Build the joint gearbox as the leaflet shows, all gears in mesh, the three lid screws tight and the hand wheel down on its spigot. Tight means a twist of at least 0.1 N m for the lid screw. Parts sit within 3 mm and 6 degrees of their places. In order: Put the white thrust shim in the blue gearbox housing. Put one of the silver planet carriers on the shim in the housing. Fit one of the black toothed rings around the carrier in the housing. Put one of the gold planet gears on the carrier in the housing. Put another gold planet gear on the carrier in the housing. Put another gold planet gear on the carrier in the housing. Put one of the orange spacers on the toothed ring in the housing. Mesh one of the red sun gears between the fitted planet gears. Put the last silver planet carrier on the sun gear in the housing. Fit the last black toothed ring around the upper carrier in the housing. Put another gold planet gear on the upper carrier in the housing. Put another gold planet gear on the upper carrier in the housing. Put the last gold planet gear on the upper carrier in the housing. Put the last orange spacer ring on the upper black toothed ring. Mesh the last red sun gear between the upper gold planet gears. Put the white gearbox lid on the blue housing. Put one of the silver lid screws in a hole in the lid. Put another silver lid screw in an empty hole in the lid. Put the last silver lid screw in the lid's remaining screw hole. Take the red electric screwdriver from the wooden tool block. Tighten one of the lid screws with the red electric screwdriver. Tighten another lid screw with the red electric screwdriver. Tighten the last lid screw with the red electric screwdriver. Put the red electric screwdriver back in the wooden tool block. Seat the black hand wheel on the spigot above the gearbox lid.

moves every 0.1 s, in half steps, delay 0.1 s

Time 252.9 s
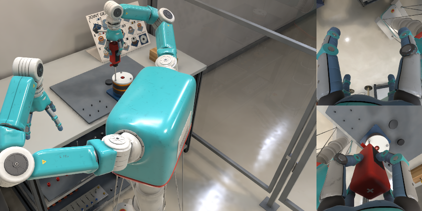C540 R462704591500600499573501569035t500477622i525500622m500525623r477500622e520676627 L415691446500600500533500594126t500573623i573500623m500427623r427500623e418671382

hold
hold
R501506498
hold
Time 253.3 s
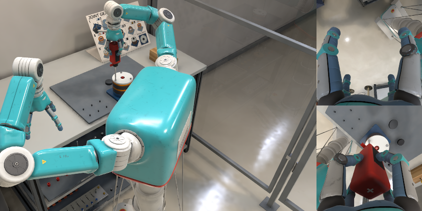C540 R462705591500600499573501569035t500477622i525500622m500525623r477500622e520676627 L415691446500600500533500594126t500573623i573500623m500427623r427500623e418671382

hold
R502504501
hold
hold
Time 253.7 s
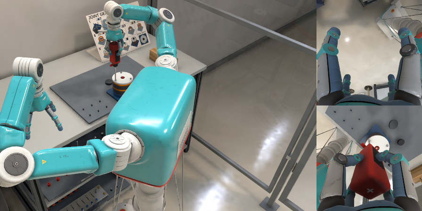C540 R462705591500600499573501569035t500477622i525500622m500525623r477500622e520676627 L415691446500600500533500594126t500573623i573500623m500427623r427500623e418671382

hold
R500506500
hold
hold
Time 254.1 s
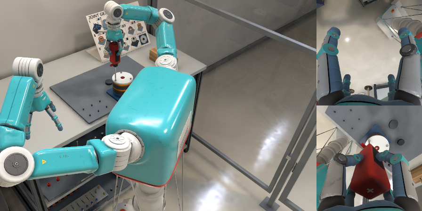C540 R462705591500600499573501569035t500477622i525500622m500525623r477500622e520676627 L415691446500600500533500594126t500573623i573500623m500427623r427500623e418671382

R503504499501502498500
hold
hold
R500506500
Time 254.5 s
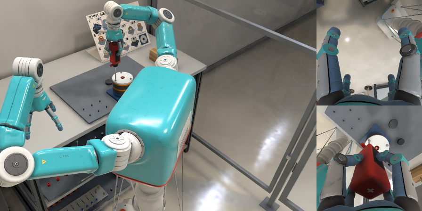C540 R462705591500600499573500568035t500477622i525500622m500525623r477500622e520676627 L415691446500600500533500594126t500573623i573500623m500427623r427500623e418671382

hold
hold
R502504501
hold
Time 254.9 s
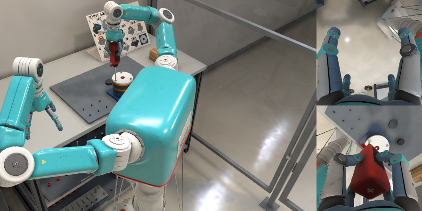C540 R462705591500600499573500568035t500477622i525500622m500525623r477500622e520676627 L415691446500600500533500594126t500573623i573500623m500427623r427500623e418671382

hold
R501506498
hold
hold
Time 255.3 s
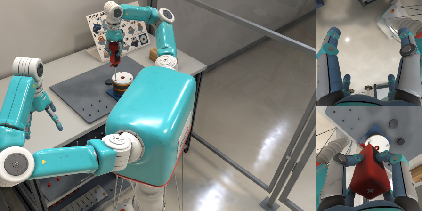C540 R462705591500600499573500568035t500477622i525500622m500525623r477500622e520676627 L415691446500600500533500594126t500573623i573500623m500427623r427500623e418671382

R500496500500500500500
hold
hold
hold
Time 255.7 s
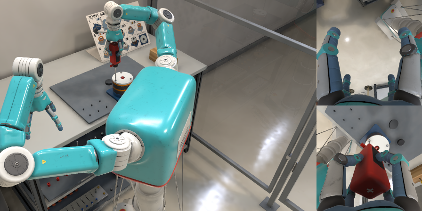C540 R462705591500600499572500569035t500477622i525500622m500525623r476500622e520676627 L415691446500600500533500594126t500573623i573500623m500427623r427500623e418671382

hold
hold
R505468503
R515446505
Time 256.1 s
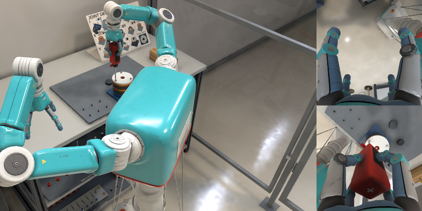C540 R462705591501600499573500569035t500477622i525500622m500525623r476500622e519676627 L415691446500600500533500594126t500573623i573500623m500427623r427500623e418671382

R547448509
R578482513
R583500517498500499500
R567504516
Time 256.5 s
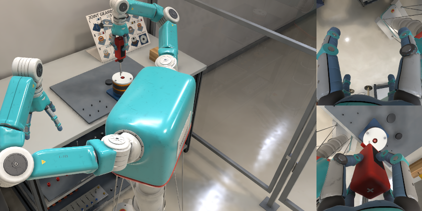C540 R473699594500600499573501568035t500477622i525500622m500525623r477500622e535673625 L415691446500600500533500594126t500573623i573500623m500427623r427500623e418671382

R542506509
R522508504
R512508503
R504504502
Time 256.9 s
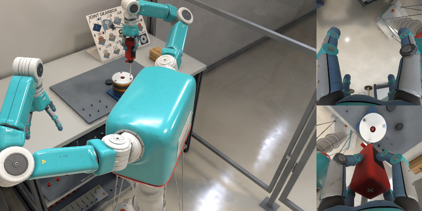C540 R481701596501600498573501568035t500477622i525500622m500525623r477500622e544672623 L415691446500600500533500594126t500573623i573500623m500427623r427500623e418671382

hold
L501498498
R501496498
hold
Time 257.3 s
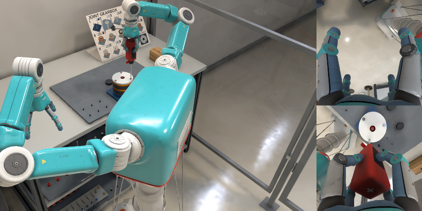C540 R481702596501600498573501568035t500477622i525500622m500525623r477500622e544672623 L415691446500600500533500594126t500573623i573500623m500427623r427500623e418671382

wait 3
R501498498503500499500
R502500496
R501500498502500501500
R501500498
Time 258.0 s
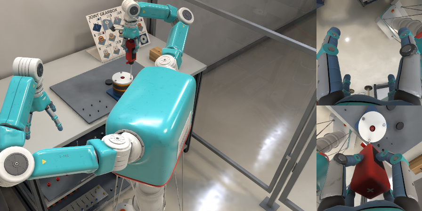C540 R481703596501600500573499569035t500477622i525500622m500525623r477500622e544672623 L415691446500600500533500594126t500573623i573500623m500427623r427500623e418671382

R503502499
R503502499
R501496498
hold
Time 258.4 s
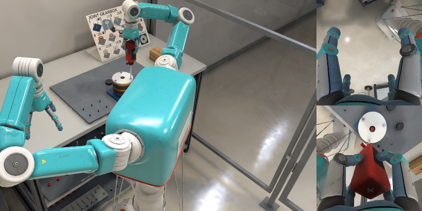C540 R481704596501600500573500568035t500477622i525500622m500525623r477500622e544672623 L415691446500600500533500594126t500573623i573500623m500427623r427500623e418671382

hold
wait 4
R502498501
R502500501
R503502499
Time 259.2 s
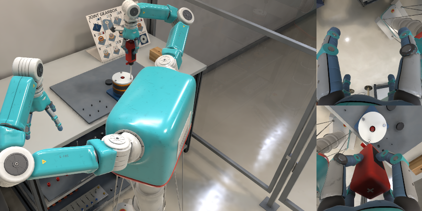C540 R481704596501600500573500568035t500477622i525500622m500525623r477500622e544672623 L415691446500600500533500594126t500573623i573500623m500427623r427500623e418671382

R503504499
hold
hold
hold
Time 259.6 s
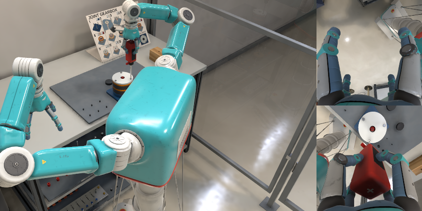C540 R481704595500600500573500568035t500477622i525500622m500525623r477500622e545672623 L415691446500600500533500594126t500573623i573500623m500427623r427500623e418671382

R500504500500502500500
hold
hold
R502504501
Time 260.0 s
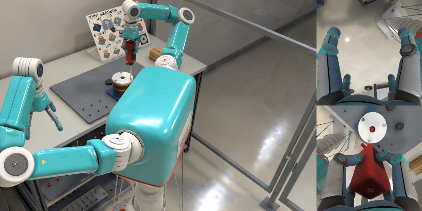C540 R481704595500600500573500568035t500477622i525500622m500525623r477500622e545672623 L415691446500600500533500594126t500573623i573500623m500427623r427500623e418671382

hold
hold
hold
hold
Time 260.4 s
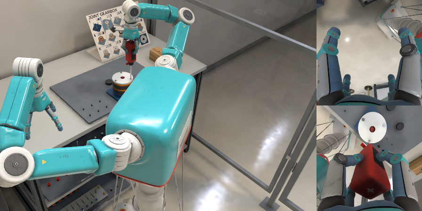C540 R481704595500600500573500568035t500477622i525500622m500525623r477500622e545672623 L415691446500600500533500594126t500573623i573500623m500427623r427500623e418671382

hold
R502504501
hold
hold
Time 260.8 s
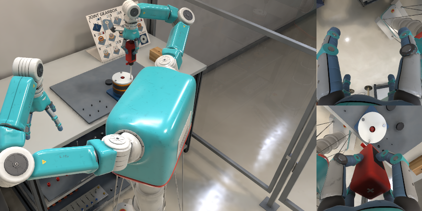C540 R481704596500600500573500568035t500477622i525500622m500525623r477500622e545672623 L415691446500600500533500594126t500573623i573500623m500427623r427500623e418671382

hold
hold
R503504499
hold
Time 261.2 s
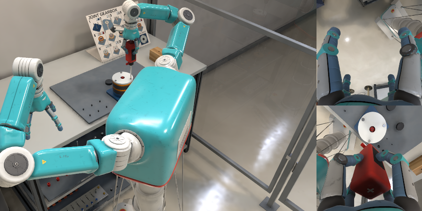C540 R481704596500600500573500568035t500477622i525500622m500525623r477500622e545672623 L415691446500600500533500594126t500573623i573500623m500427623r427500623e418671382

R500504500
hold
R502504501499502497500
hold
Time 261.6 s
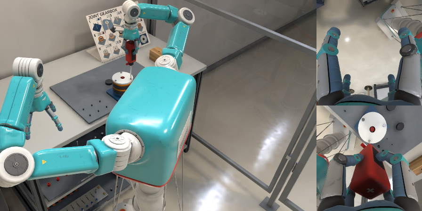C540 R481704595500600500574500568035t500477622i525500622m500525623r477500622e545672623 L415691446500600500533500594126t500573623i573500623m500427623r427500623e418671382

R502504501500500500500
hold
hold
hold
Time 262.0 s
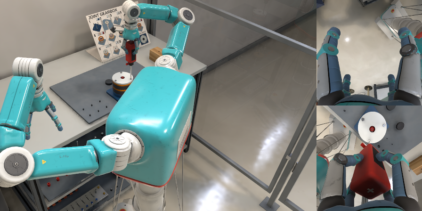C540 R481705596500600500574500567035t500477622i525500622m500525623r477500622e545672623 L415691446500600500533500594126t500573623i573500623m500427623r427500623e418671382

hold
hold
R503504499
R501504498500502500500
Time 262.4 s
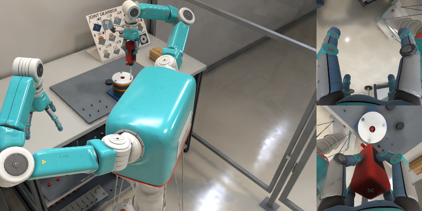C540 R481705596500600500574500567035t500477622i525500622m500525623r477500622e545672623 L415691446500600500533500594126t500573623i573500623m500427623r427500623e418671382

R500504500
hold
R502504501
hold
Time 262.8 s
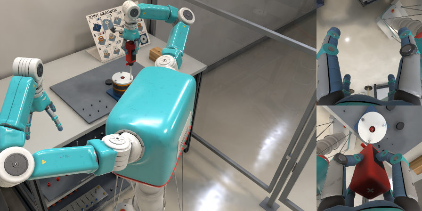C540 R481705595500600500574500567035t500477622i525500622m500525623r477500622e545672623 L415691446500600500533500594126t500573623i573500623m500427623r427500623e418671382

hold
hold
hold
hold
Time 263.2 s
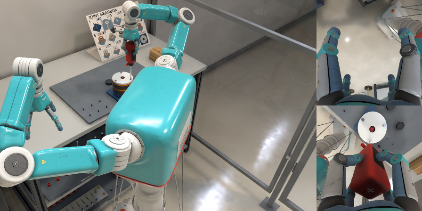C540 R481705595500600500574500567035t500477622i525500622m500525623r477500622e545672623 L415691446500600500533500594126t500573623i573500623m500427623r427500623e418671382

R502504501
R500496500500500500500
hold
hold
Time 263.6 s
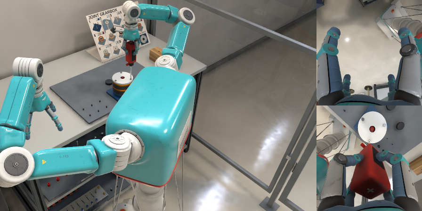C540 R481705595501600500573500568035t500477622i525500622m500525623r477500622e545672623 L415691446500600500533500594126t500573623i573500623m500427623r427500623e418671382

hold
hold
hold
R507482514
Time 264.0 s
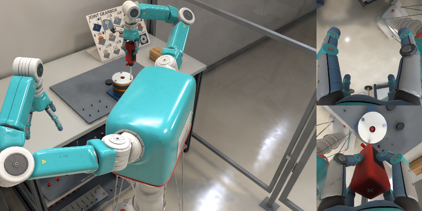C540 R481705596500600500574500568035t500477622i525500622m500525623r477500622e545672623 L415691446500600500533500594126t500573623i573500623m500427623r427500623e418671382

R512472535
R525472565
R534484587
R537494599500498500500 L503498499
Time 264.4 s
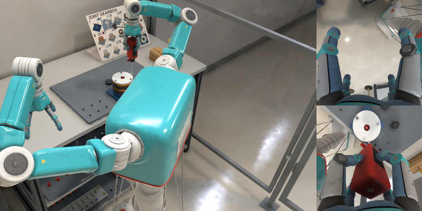C540 R485702606500600500574500567035t500477622i525500623m500525623r477500622e554670619 L415691446500600500533500594126t500573623i573500623m500427623r427500623e418671382

R535496603
R536498601
R537502599
R535506599
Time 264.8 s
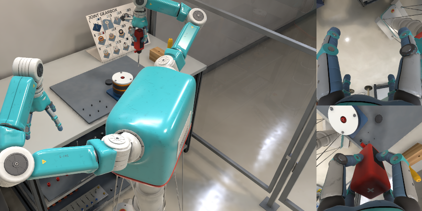C540 R493702629500600499573501568035t500477622i525500623m500525623r477500622e561668615 L415691446500600500533500594126t500573623i573500623m500427623r427500623e418671381

R533510598503498499500
R533512598
R533512598
R535512599
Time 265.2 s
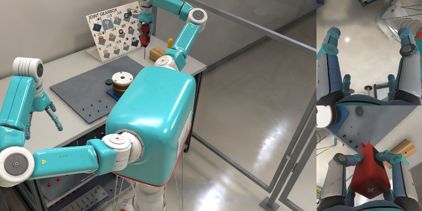C540 R500706651501600500573500568035t500477622i525500623m500525623r477500622e560669615 L415691446500600500533500594126t500573623i573500623m500427623r427500623e418671381

R534512600500498500500
R533514598
R532516592
R531510583
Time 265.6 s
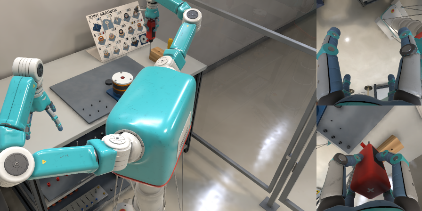C540 R508710673501600499572500569035t500477622i525500623m500525623r477500622e552672621 L415691446500600500533500594126t500573623i573500623m500427623r427500623e418671381

R532502573
R533496562502498501500
R533494556
R531494546
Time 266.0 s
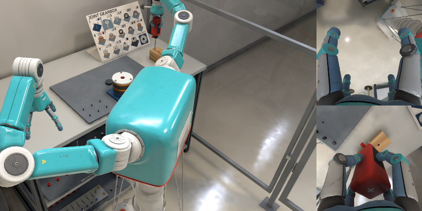C540 R516711689500600499572500569035t500477622i525500623m500525623r477500622e541677626 L415691446500600500533500594126t500573623i573500623m500427623r427500623e418671381

R526496539
R518502528
R506510512
R503512504501500498500
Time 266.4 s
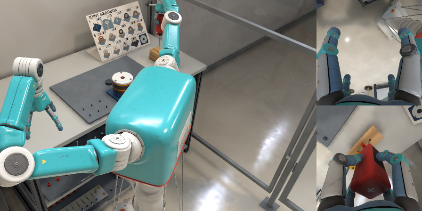C540 R521712697500600499572500569035t500477622i525500623m500525623r477500622e529679628 L415691446500600500533500594126t500573623i573500623m500427623r427500623e418671381

R504510500
R501504498
hold
R499494497
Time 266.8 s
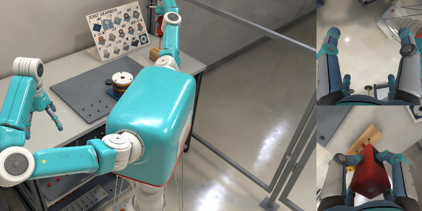C540 R521715697501600500572500569035t500477622i525500623m500525623r477500622e531681628 L415691446500600500533500594126t500573623i573500623m500427623r427500623e418671381

hold
hold
hold
hold
R501498498
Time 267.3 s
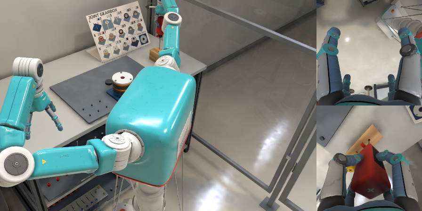C540 R521715697501600500572500569035t500477622i525500623m500525623r477500622e532681628 L415691446500600500533500594126t500573623i573500623m500427623r427500623e418671381

R502502496502500501500
R502502496
R500502496503500499500
R497504496
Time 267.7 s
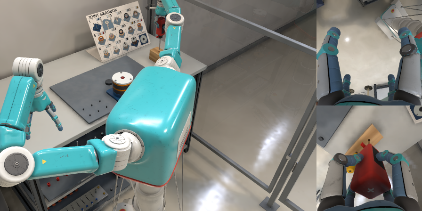C540 R521717697501600501572498569035t500477622i525500623m500525623r477500622e536681628 L415691446500600500533500594126t500573623i573500623m500427623r427500623e418671381

R501506498
R503504499
R503504499
R501504498
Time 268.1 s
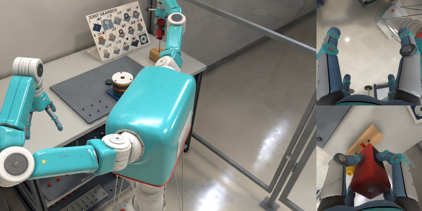C540 R521719696501600501572498569035t500477622i525500623m500525623r477500622e538681627 L415691446500600500533500594126t500573623i573500623m500427623r427500623e418671381

R501504498
R501500498
hold
hold
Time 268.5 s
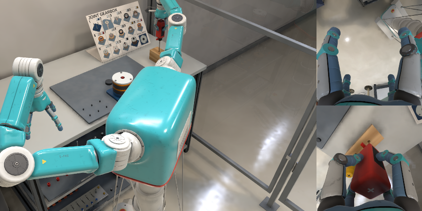C540 R521720696501600501572498569035t500477622i525500623m500525623r477500622e539681627 L415691446500600500533500594126t500573623i573500623m500427623r427500623e418671381

hold
R503504499
R504516497
R504520497
R501518498
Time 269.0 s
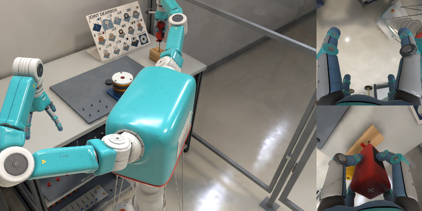C540 R521724696501600501572498569035t500477622i525500623m500525623r477500622e541681627 L415691446500600500533500594126t500573623i573500623m500427623r427500623e418671381

R498518499
R500518500
R503518499
R503516499
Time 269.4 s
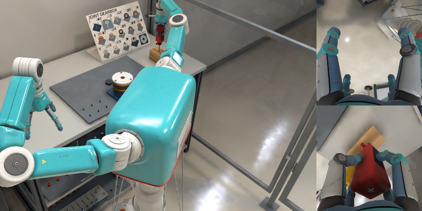C540 R521730696501600501572498569035t500477622i525500623m500525623r477500622e542682627 L415691446500600500533500594126t500573623i573500623m500427623r427500623e418671381

R503506499
R500498500
hold
R501494498
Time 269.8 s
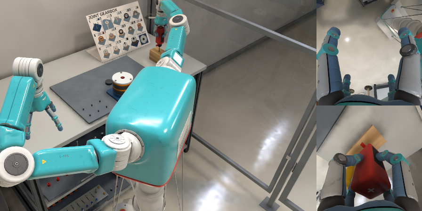C540 R521731697501600501572498569035t500477622i525500623m500525623r477500622e542683627 L415691446500600500533500594126t500573623i573500623m500427623r427500623e418671381

hold
hold
R501498498
R501500498
R502500501
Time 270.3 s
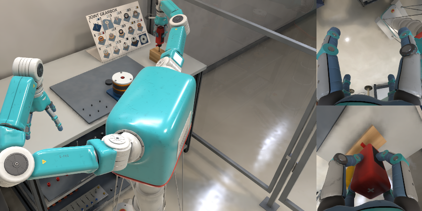C540 R521732696501600501572498569035t500477622i525500623m500525623r477500622e542682627 L415691446500600500533500594126t500573623i573500623m500427623r427500623e418671381

R502500501
R501502498
R501502498
R501502498
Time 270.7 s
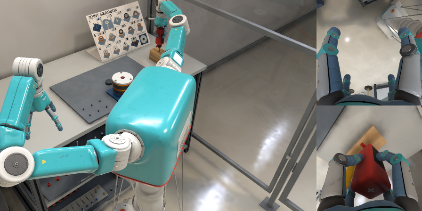C540 R521733697501600501572498569035t500477622i525500623m500525623r477500622e542683627 L415691446500600500533500594126t500573623i573500623m500427623r427500623e418671381

R501504498
R503502499
R501496498
R500496500
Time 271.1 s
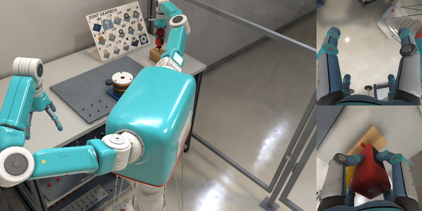C540 R521734696501600501572498569035t500477622i525500623m500525623r477500622e543683627 L415691446500600500533500594126t500573623i573500623m500427623r427500623e418671381

hold
hold
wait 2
Rt500528484i462500475m501461474r535500476
Rt500514494i480500492m500480491r518500492
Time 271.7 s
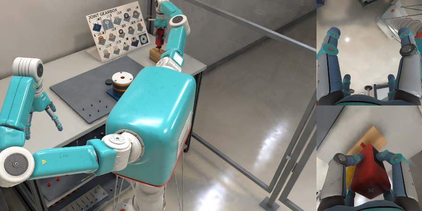C540 R521734696501600501572498569035t500477622i525500623m500525623r477500622e543683627 L415691446500600500533500594126t500573623i573500623m500427623r427500623e418671381

Rt500499500i500500501m500500501r500500501
Rt500498500i501500500m500501500r499500500
Rt500497500i502500500m500502500r498500500
Rt500497499i503500499m500503499r497500499
Rt500491500i509500499m500510499r490500500
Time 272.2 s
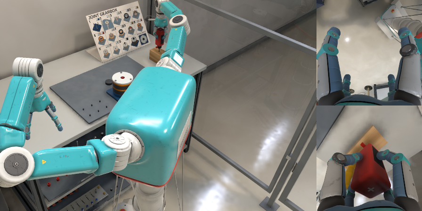C540 R521734696501600501572498569041t500473623i528500623m500528624r474500623e543683627 L415691446500600500533500594126t500573623i573500623m500427623r427500623e418671381

Rt500490500i510500499m500510499r488500500
Ri507500500m500508500
Rr495500500
hold
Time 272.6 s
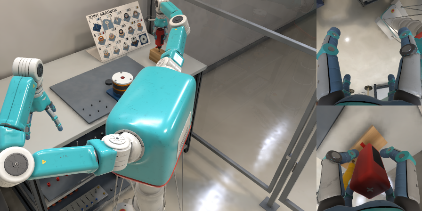C540 R521734696501600501572498569060t500463623i537500623m500537623r463500623e543683627 L415691446500600500533500594126t500573623i573500623m500427623r427500623e418671381

R501478498
R501450498
R503432499
R500428500
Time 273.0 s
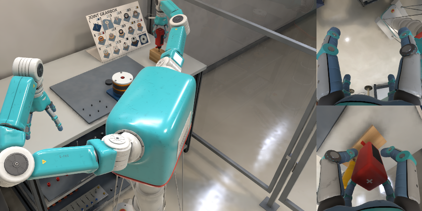C540 R521728696501600501572498569062t500463623i537500623m500538623r463500623e541682627 L415691446500600500533500594126t500573623i573500623m500427623r427500623e418671381

R487436485
R471450464500502500500
R458470445500504500500
R445494430499506502500t500501500i499500500m500498500r501500500
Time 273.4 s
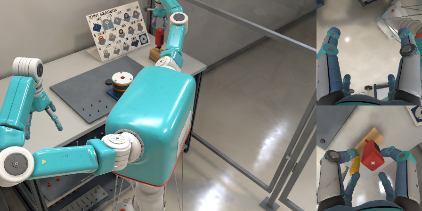C540 R516716691501600502573498569062t500463623i537500623m500538623r463500623e545677625 L415691446500600500533500594126t500573623i573500623m500427623r427500623e418671381

R437516424497506501500t500504500i495500500m500495500r504500500
R438528424497506501500 L500498500
R442538426499506502500t500504500m500495500r504500500
R446546428499506502500t500504500i497500500m500496500r504500500
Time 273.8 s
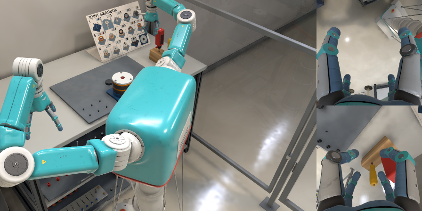C540 R502720675501600501576499565054t500466623i533500623m500534623r466500623e552672621 L415691446500600500533500594126t500573623i573500623m500427623r427500623e418671381

R447548429497506501500t500504499i493500498m500493498r507500499
R446548432499506502500t500500501i500500501m500499500r500500501
R445548430499506502500t500503500i494500499m500494499r505500499
R446546428t500499501i501500501m500502501r499500501
